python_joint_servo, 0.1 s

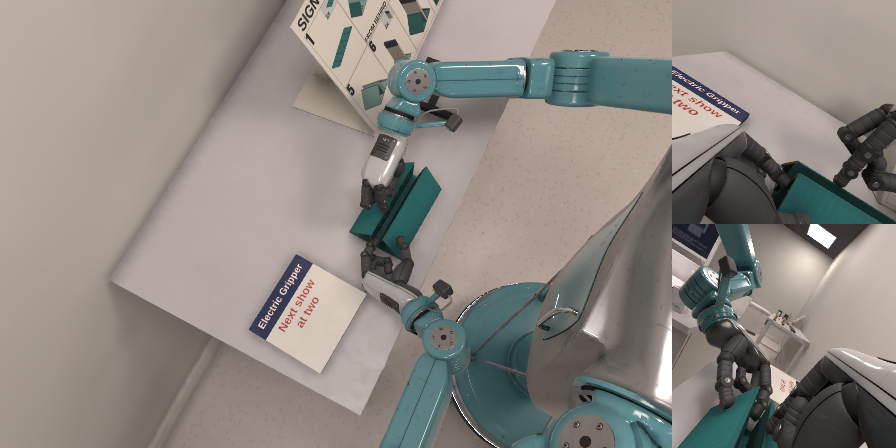R joints 51 16 -44 81 92 -70 -49, 467 29 67, -20 40 -89, 6 91 40, 0, tips 21 44 80, 18 43 123, 6 44 74. L joints 48 49 -94 126 147 57 -4, 428 70 36, 40 -85 -36, -85 -48 19, 16, tips 16 -25 124, 15 -69 125, 7 -44 65. Torso joints 266. Base. Camera 293 322 973, 24 -24 -94, -84 -53 -8
right.servo_j([0.890, 0.288, -0.774, 1.419, 1.613, -1.215, -0.858])
right.gripper.move(0.000)
right.move_thumb(0.021, 0.044, 0.080)
right.move_index(0.018, 0.043, 0.123)
right.move_middle(0.006, 0.044, 0.074)
left.servo_j([0.841, 0.864, -1.642, 2.200, 2.564, 0.996, -0.069])
left.gripper.move(0.016)
left.move_thumb(0.016, -0.025, 0.124)
left.move_index(0.015, -0.069, 0.125)
left.move_middle(0.007, -0.044, 0.065)
torso.move(0.266)
base.move(0.000, 0.000, 0.000)

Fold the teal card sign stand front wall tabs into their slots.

right.servo_j([0.881, 0.289, -0.781, 1.401, 1.604, -1.218, -0.874])
right.move_thumb(0.021, 0.045, 0.081)
right.move_index(0.020, 0.033, 0.118)
right.move_middle(0.006, 0.044, 0.075)
left.servo_j([0.936, 0.859, -1.711, 2.203, 2.668, 1.007, -0.054])
left.gripper.move(0.001)
left.move_thumb(0.015, -0.030, 0.123)
left.move_index(0.016, -0.066, 0.125)
left.move_middle(0.007, -0.044, 0.067)
